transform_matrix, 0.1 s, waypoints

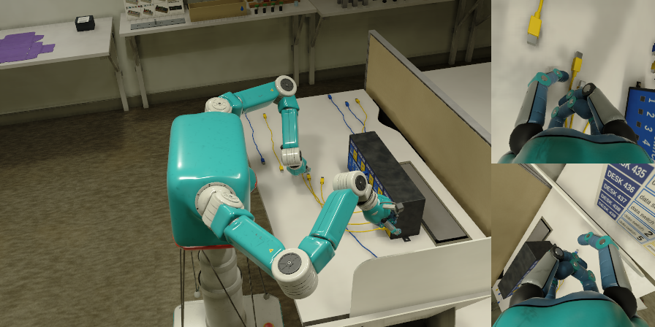R 531 -336 1024, 64 0 -77, -77 0 -64, 0, tips 0 17 97, 19 0 123, 0 -16 71, -18 0 123. L 370 333 750, 24 60 -76, 28 71 65, 0, tips 0 -17 96, 18 0 123, 0 16 68, -19 0 123. Base. Camera 94 -1360 2014, 2 82 -58, 99 -8 -7
right matrix: -0.002 -0.766 0.643 0.531 -1.000 -0.001 -0.004 -0.336 0.004 -0.643 -0.766 1.024; gripper: 0.000; thumb: 0.000 0.017 0.097; index: 0.019 0.000 0.123; middle: 0.000 -0.016 0.071; ring: -0.018 0.000 0.123
left matrix: -0.928 0.284 0.242 0.370 0.373 0.709 0.598 0.333 -0.002 0.645 -0.764 0.750; gripper: 0.000; thumb: 0.000 -0.017 0.096; index: 0.018 0.000 0.123; middle: 0.000 0.016 0.068; ring: -0.019 0.000 0.123
base: 0.000 0.000 0.000

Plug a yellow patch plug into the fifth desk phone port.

right matrix: -0.012 -0.774 0.633 0.531 -1.000 0.006 -0.013 -0.336 0.006 -0.634 -0.774 1.024; thumb: 0.000 0.024 0.085; index: 0.018 0.000 0.123; middle: 0.000 -0.017 0.078
left matrix: -0.928 0.284 0.242 0.377 0.373 0.709 0.598 0.356 -0.002 0.645 -0.764 0.740; thumb: 0.000 -0.024 0.084; middle: 0.000 0.016 0.076
